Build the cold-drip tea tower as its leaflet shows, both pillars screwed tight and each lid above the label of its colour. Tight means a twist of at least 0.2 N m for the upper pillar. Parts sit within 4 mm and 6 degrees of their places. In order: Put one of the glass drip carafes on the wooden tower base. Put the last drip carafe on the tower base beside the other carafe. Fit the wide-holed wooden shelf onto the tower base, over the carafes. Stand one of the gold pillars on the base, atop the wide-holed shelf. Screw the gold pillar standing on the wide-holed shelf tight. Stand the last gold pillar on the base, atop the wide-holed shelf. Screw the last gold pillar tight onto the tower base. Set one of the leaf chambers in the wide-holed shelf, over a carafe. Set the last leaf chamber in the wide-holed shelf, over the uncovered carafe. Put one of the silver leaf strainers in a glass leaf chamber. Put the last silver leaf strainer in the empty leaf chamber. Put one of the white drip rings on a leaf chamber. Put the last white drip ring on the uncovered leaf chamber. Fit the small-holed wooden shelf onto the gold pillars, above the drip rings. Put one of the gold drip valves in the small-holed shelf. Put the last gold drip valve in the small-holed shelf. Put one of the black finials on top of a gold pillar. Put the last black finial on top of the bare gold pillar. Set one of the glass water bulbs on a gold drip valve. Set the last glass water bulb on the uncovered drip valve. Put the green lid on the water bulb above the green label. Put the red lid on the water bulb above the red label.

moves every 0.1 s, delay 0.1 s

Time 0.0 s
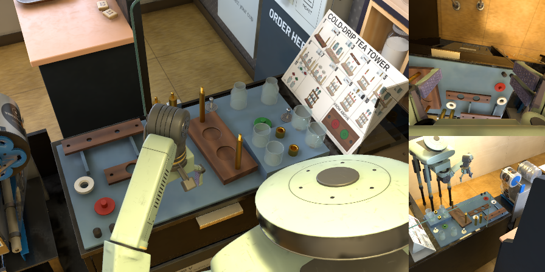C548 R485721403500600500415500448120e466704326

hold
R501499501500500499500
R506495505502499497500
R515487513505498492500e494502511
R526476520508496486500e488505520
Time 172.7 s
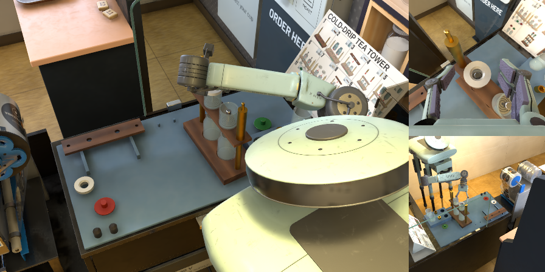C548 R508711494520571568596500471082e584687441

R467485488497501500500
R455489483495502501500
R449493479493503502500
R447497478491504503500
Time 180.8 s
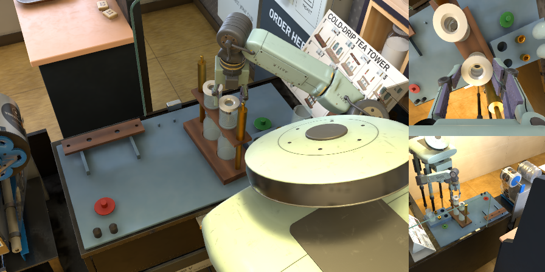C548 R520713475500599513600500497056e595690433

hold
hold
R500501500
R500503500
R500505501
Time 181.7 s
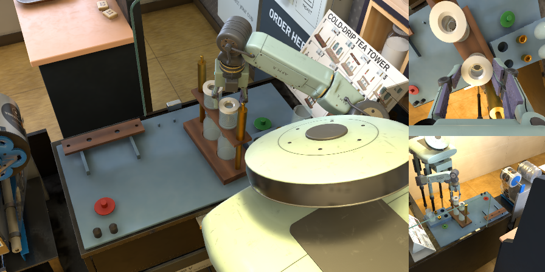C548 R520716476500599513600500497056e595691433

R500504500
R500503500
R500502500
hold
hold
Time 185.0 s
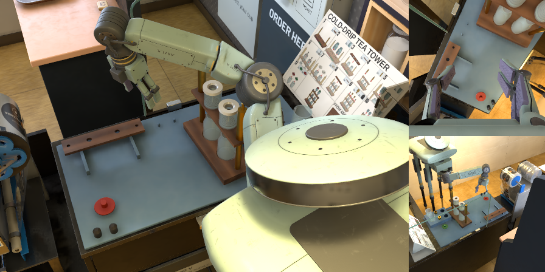C548 R458708477516597517576499435082e532677450

R459532515503518498500
R462538518502519498500
R466541519502518498500
R470543519502515499500
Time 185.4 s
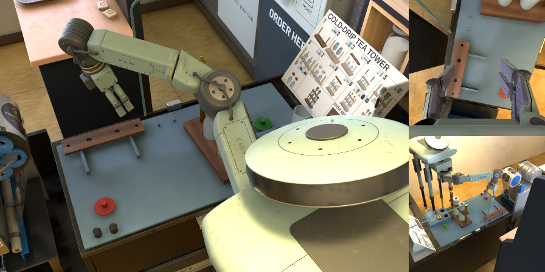C548 R440720483524596514555498417082e509685449

R472544518502512499500
R474547517502507499500
R477549515501503500500
R483550512
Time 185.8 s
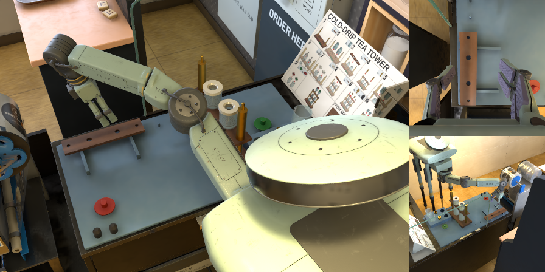C548 R428738490529595511539498408082e491697446

R489545509
R494535505
R498522503
R500510501
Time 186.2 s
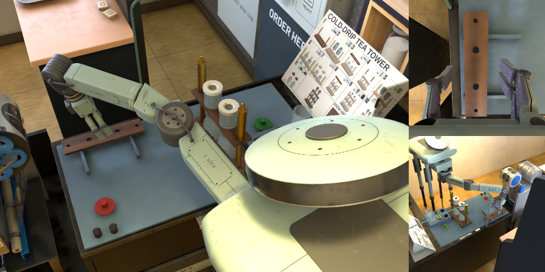C548 R423756494529595511539499408082e485707446

hold
hold
hold
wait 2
R500501500
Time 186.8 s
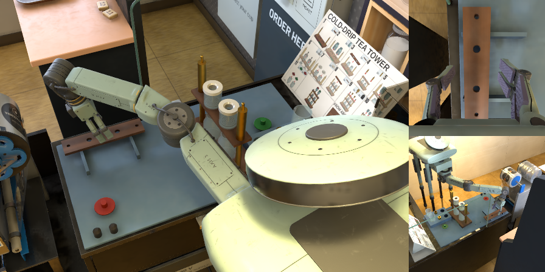C548 R422758494528595511539499408082e486708447

hold
hold
hold
R500508500500500499500
R499516500
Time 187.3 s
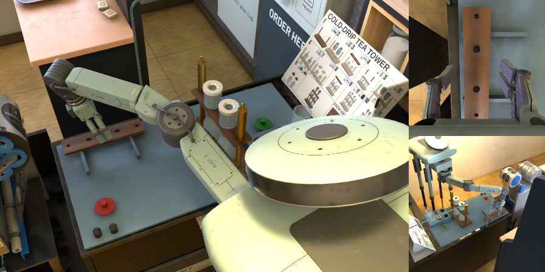C548 R423759494528595511539499408082e486708447

R499522500500500499500
R499521500
R500513500
R500505500
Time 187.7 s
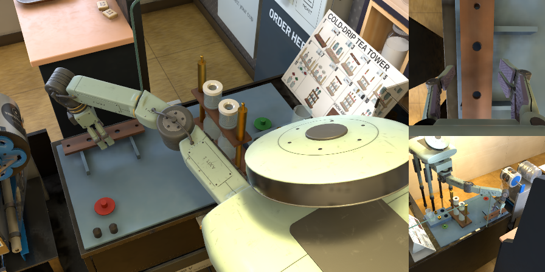C548 R422767494529595511539499408082e485711448

R500500500
hold
R500500500500500500467
hold
hold
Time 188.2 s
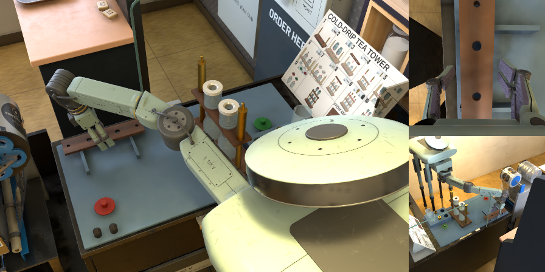C548 R422767494529595511539499408080e486712448

hold
hold
hold
hold
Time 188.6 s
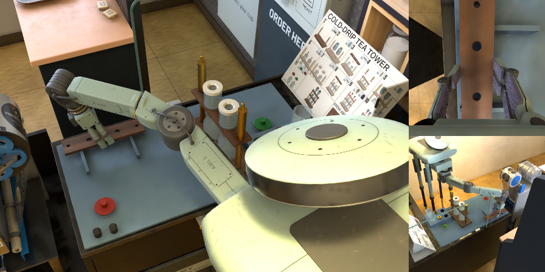C548 R422767494529595511539499408058e486712448

hold
R500499500
R500492500
R501482500500499500500
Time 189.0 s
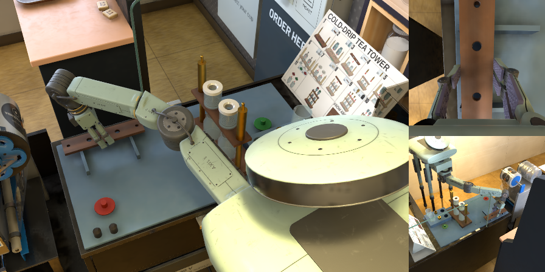C548 R422767494529595511539499408057e486712448

R503466498500497500500
R507454497500493500500
R512448495500488500500
R516447493500483500500
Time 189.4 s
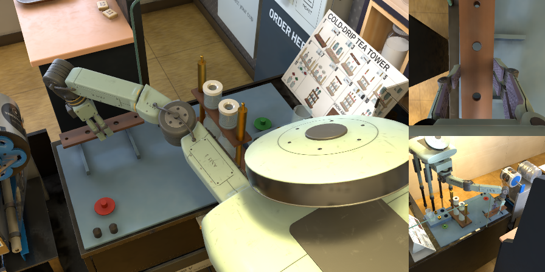C548 R423755493529595513543499410057e487706448

R520448491499480500500
R524449490499478500500
R527450489500478500500
R528451489500478500500
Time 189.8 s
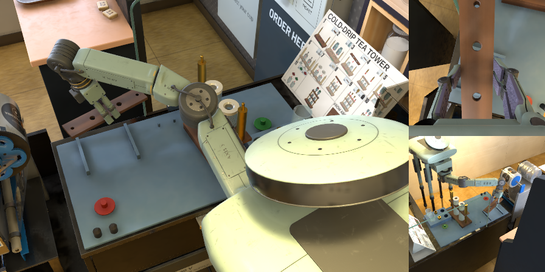C548 R431734490524595520566499425057e501691450

R527452488499478499500
R528453489499478499500
R530454489499477500500e538484499
R534457491499478500500e539493503
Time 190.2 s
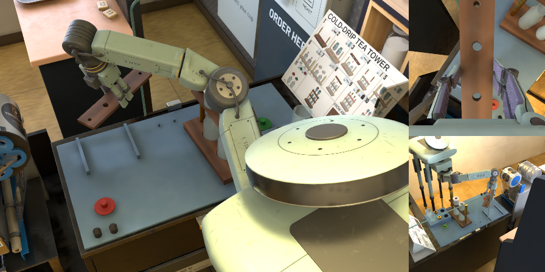C548 R443713485516595527587499450057e518679449

R539462494500478500500e542497504
R544468496500478500500e547497502
R550475498499477500500e552500500
R553481501499477500500e554505500
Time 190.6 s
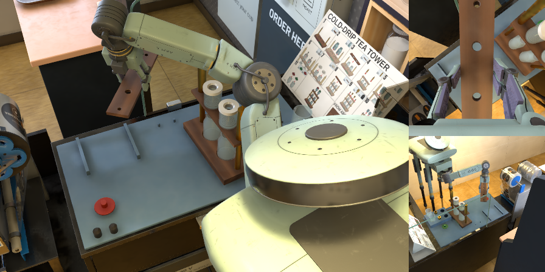C548 R458697481506595531598500481057e536676449

R555488505499478500500
R556493506499478499500
R557496507499477499500
R556496507499478500500e550517492
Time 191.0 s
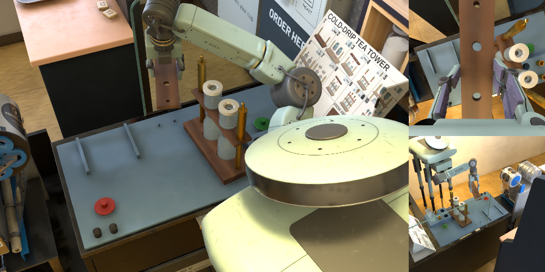C548 R481691482496595531599500514057e559680449

R556497507499480500500e549514486
R556499507499483500500e547509480
R550505506499488499500e542508478
R541510504500493499500e534510482
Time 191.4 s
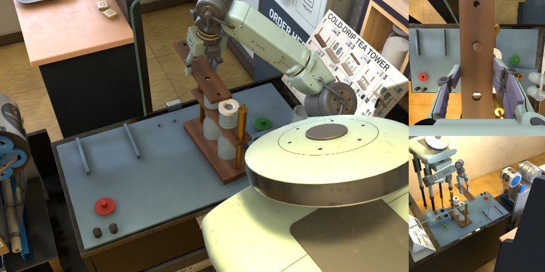C548 R504690484487595528591501542057e580687443

R524514503e524507486
R509515501500499500500e515499487
R502510500e507496491
Re503498496
